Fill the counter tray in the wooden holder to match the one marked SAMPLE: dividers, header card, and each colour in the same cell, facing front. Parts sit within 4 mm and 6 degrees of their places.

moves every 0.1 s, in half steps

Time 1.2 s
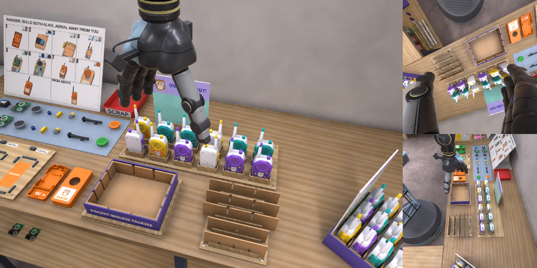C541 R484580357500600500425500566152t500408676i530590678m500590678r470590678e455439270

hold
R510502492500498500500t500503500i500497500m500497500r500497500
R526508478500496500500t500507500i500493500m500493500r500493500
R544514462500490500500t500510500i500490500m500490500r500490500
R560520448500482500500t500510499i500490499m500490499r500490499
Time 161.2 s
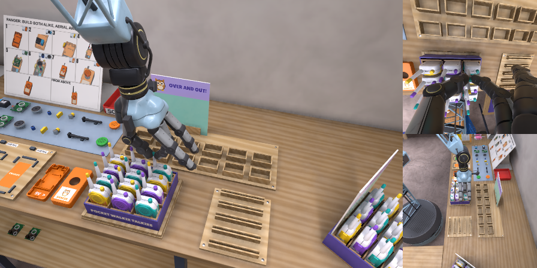C541 R472626373513599496596487476001t500487675i530598675m500511678r470608670e442463311

hold
R500502500t500519491m500467481
Rt500507497i500501500m500488495
Rt500499500m500500501
Ri500500501m500501500
Rt500499500
Rm500500499
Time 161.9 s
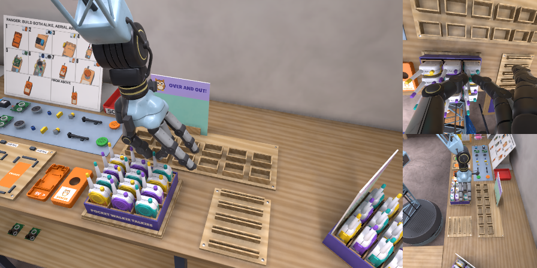C541 R472626373513599496596487476005t500485675i530599675m500514679r470608670e442463311

Rt500497500m500502499
Rt500495500i500508495m500505499r500506496
Rt500493500i500513492m500506500r500507495
Rt500496500i500514491m500503500
R500494500t500499501i500514490r500506496
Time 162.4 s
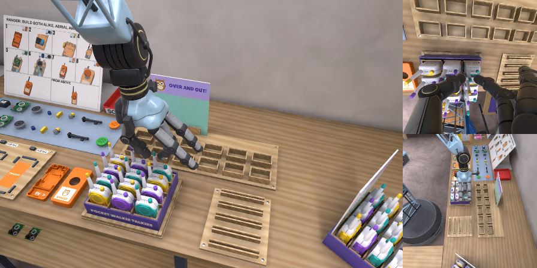C541 R472626373513599496596487476017t500479675i530611668m500519678r470614666e442463311

R500474500i500513490r500505496
R502452506500496500500i500511491r500506495
R506438528500478500500r500508493
R512438552500458500500r500507494
R518450570500444502500
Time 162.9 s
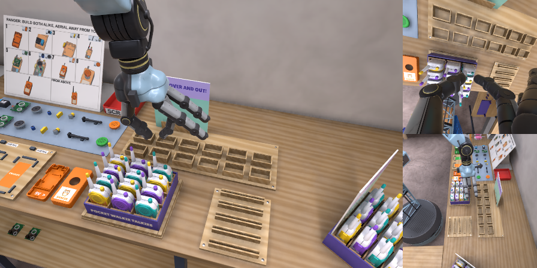C541 R474613381513599500599487498016t500479676i530624657m500519678r470623658e444458306

R519466576498438502500
R519474580500436502500
R519478582500434502500e556526510
R521478582500434502500e558532512
R521480582500436502500e556536516
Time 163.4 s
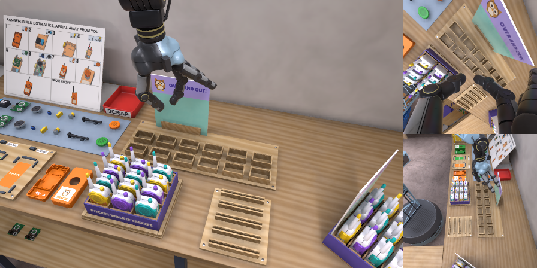C541 R479606403510599506582489556016t500479676i530624657m500519678r470625657e457464308

R519480582500436502500
R519478582502434502500
R521480582502434502500
R521484582500438500500
R519502580500450500500
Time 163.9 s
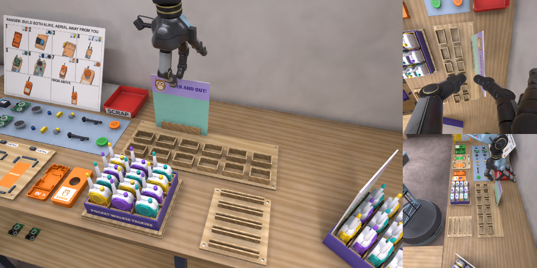C541 R484601423505599509540490591016t500479676i530624657m500519678r470625657e470478315

R517522574502464500500
R510536544502482500500
R502540514
R498526500502500500500
R500512498
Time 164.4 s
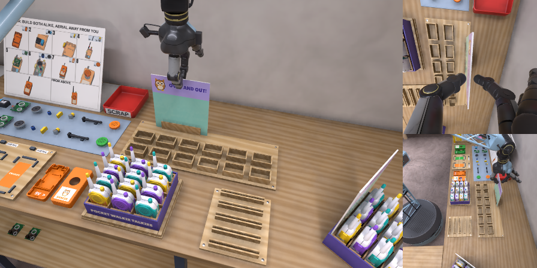C541 R486609433502599510524490597016t500479676i530624657m500519678r470625657e474491322

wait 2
R498500500
hold
R500500500
hold
Rt500502500
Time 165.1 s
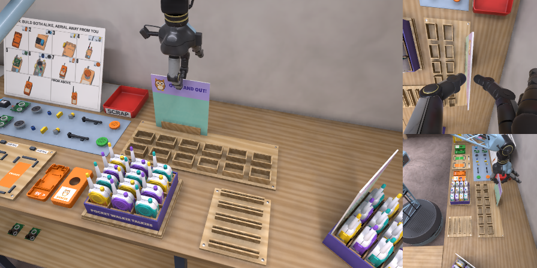C541 R486609433503599510524490597016t500479676i530624657m500519678r470625657e474490322

R498500500t500506500m500496501
R496500500
R496500500t500506500m500495500
Rt500506500m500494500
Rt500506500m500494500
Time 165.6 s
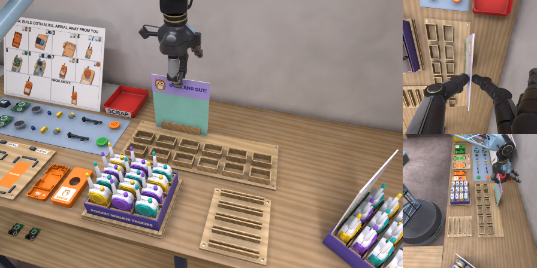C541 R485609433503599510524490597002t500487676i530624657m500513678r470625657e473490322

Rm500494500
R500498500t500505498m500492497
R500492500t500515492i500495504m500476487r500497503
R500474500t500525486i500493506m500463477r500493506
R500450498t500527484i500492506m500459473r500491507
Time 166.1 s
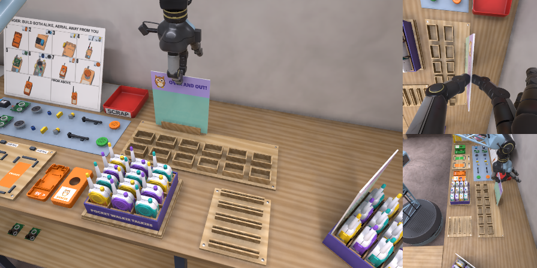C541 R485605434503599510524490597000t500490675i530619661m500510678r470619662e473489322

R496426490t500527484i500492506r500490508e500464476
R490416476i500492506r500493505
R480430450i500492505r500497502
R467452426i500492505r500498501
R461474414500500500500t500526485i500492505m500459473r500496502
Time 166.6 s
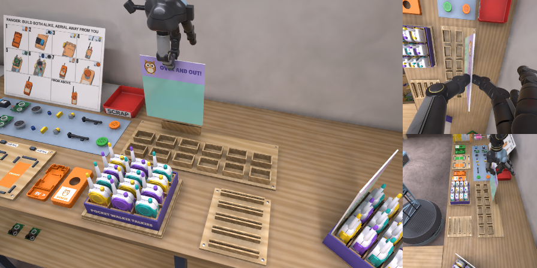C541 R480588421503599511524489596000t500491675i530607670m500510678r470609669e471473310

R461490408500500498500i500492505r500495503
R459496406i500492505r500494503
R457496406i500492504r500494503
R459496406
R461498408500500500500r500495502e478450440
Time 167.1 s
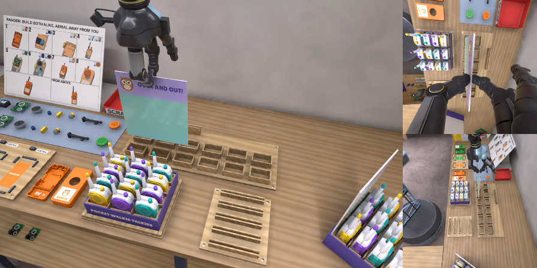C541 R469587396504599512524487596000t500491675i530596676m500510678r470601674e464455293

R461506410i500498501r500495502e478458446
R463518418498500500500r500495502e478468460
R478528448e490486484
R492532478
R500524494
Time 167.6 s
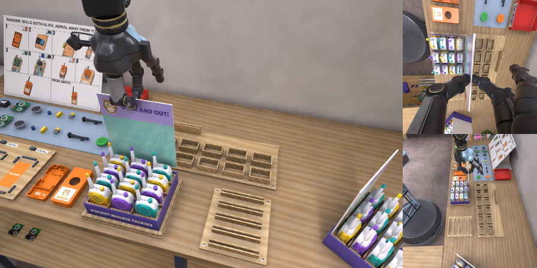C541 R462593381505599512524488596000t500491675i530595676m500510678r470595676e459448285

R500512500
R498502500
hold
R500500500
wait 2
R498502492506500498500
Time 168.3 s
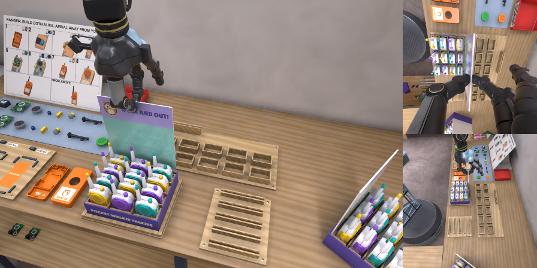C541 R462594381505599512524487596000t500491675i530595676m500510678r470595676e460449286

R494504484510500498500
R492504478512500498500
R494506478512500498500
R496506480510500498500
R496504482508500498500
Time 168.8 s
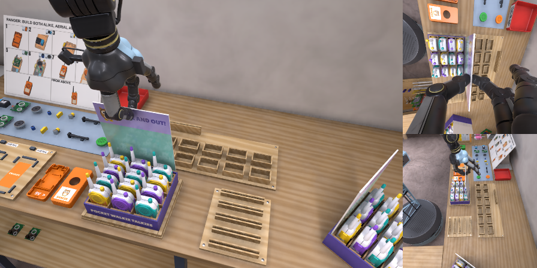C541 R460596377507598521524478595000t500491675i530595676m500510678r470595676e456445281

R496504488
R498506492
R500508496
R502508498
R500510502
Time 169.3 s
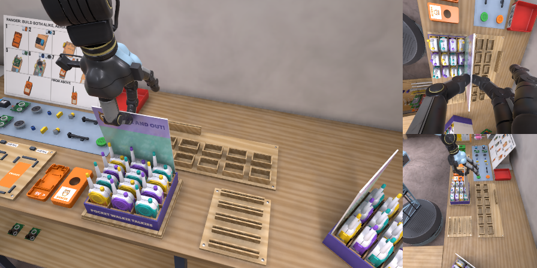C541 R460598375507597523523476594000t500491675i530595676m500510678r470595676e454444281

R500512504498500500500
R502510506
R502508508496500500500
R502506504
R502504504498498502500
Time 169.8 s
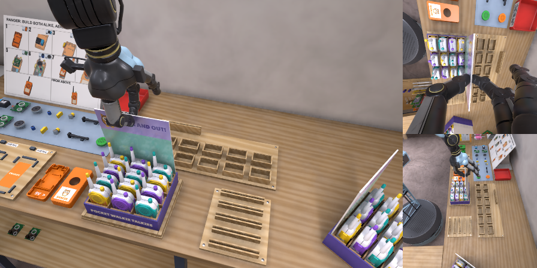C541 R460600376507598520523479595000t500491675i530595676m500510678r470595676e456446284

hold
hold
hold
R502504506498500502500
R504510512496500502500
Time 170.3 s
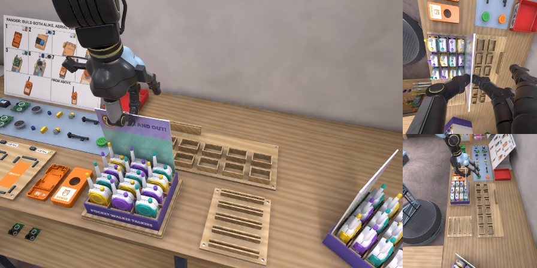C541 R461601377505598519523480595000t500491675i530595676m500510678r470595676e457447285

R506518516492500502500
R504522514492500502500
R504526512494500502500
R504526508496500502500
R502522504
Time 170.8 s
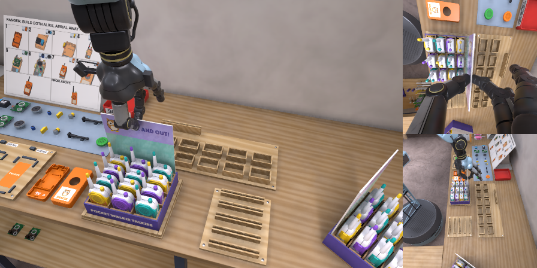C541 R462607380503599513523486596000t500491675i530595676m500510678r470595676e462453292

R502518502
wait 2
R500500500
hold
Rt500520490m500467481
Rt500507497m500488495
Rt500499500m500499500
Rm500501500
Rt500499500
Rm500500499
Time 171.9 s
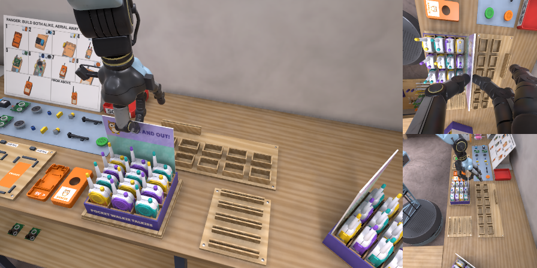C541 R462609381504599513523486596001t500489675i530595676m500513679r470595676e462454293

Rt500497499m500502499
Rt500492499i500510495m500506499r500510495
Rt500487500i500517491m500510500r500519489
Rt500486501i500517490m500511501r500520488
Rt500487501i500515490m500511501r500518488
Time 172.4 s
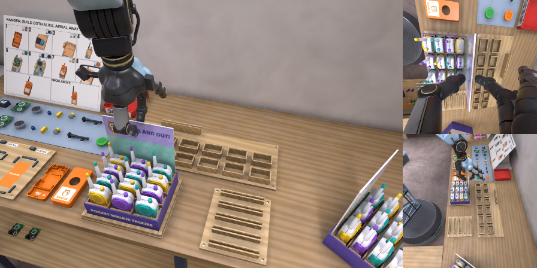C541 R462609381504599513523486596023t500476675i530611668m500523678r470614665e462454293

R500500500t500489501i500512491m500509500r500511492
Rt500493500i500511491r500507494
hold
Rr500503497
Ri500502498
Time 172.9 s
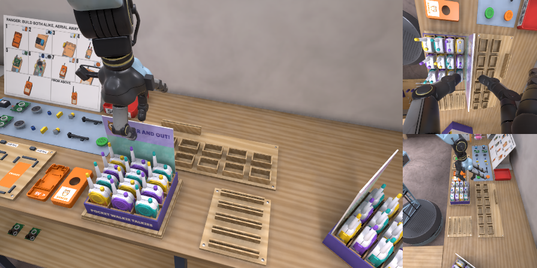C541 R462609381504599513523486596039t500468676i530624658m500530678r470624657e462454293

R500496500r500501499
R500476500
R500454496498500500500
R496434478496500500500
R490428456494500502500
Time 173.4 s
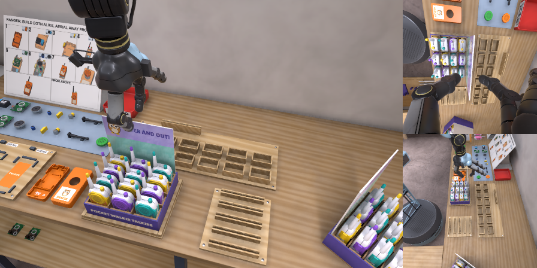C541 R461598378504599512523488596039t500467676i530625657m500530678r470624657e460450288

R484442432492500502500e488460434
R479462414490500502500
R477476406490500504500
R475482402490500504500
R477484402490500504500
